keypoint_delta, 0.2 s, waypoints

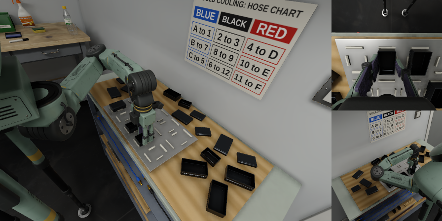R -53 490 407, 0 100 0, -62 1 78, 42. Base. Camera 1392, 5 65 76, 100 -7 0

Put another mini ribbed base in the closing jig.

R500503500513500482487500518 B500500500
